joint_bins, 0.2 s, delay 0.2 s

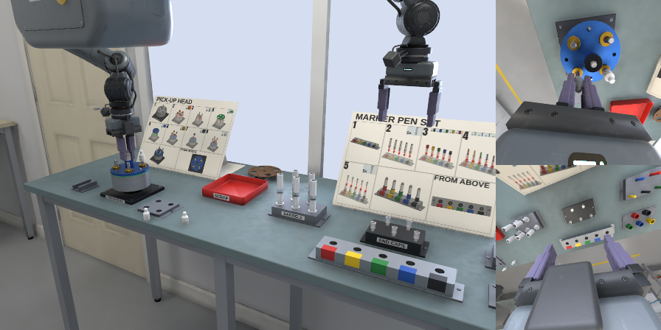R joints -45 121 17 102 -55 15 123, 434 -483 316, 0 0 -100, 0 -100 0, 94. L joints 48 70 -94 130 -62 -38 41, 224 292 145, 0 0 -100, 98 -18 0, 17. Torso joints 656. Base. Camera -445 -729 496, 74 59 -32, 62 -79 -2

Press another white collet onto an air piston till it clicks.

129 128 128 128 128 128 128 255 133 126 118 124 136 127 124 0 127 128 128 128
